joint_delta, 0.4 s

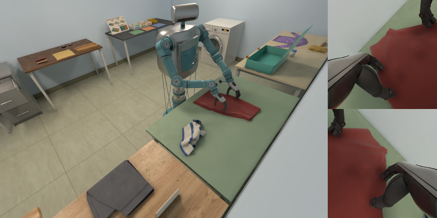R joints 36 8 -42 75 3 -65 42, 559 -93 834, 0 0 -100, 100 0 0, 67, tips 15 6 124, 21 88 125, 4 88 125. L joints 41 16 -53 76 10 -63 49, 560 111 835, 0 0 -100, -100 1 0, 67, tips 15 -6 125, 21 -88 125, 4 -88 125. Torso joints 380. Base. Camera 1008 -1086 1745, -57 47 -67, 68 73 -7

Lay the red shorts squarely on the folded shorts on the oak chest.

R498497499486496514502501t500500500i500500500m500499500 L497496499485495514501501t500501500i500500500m500500500 B500500500
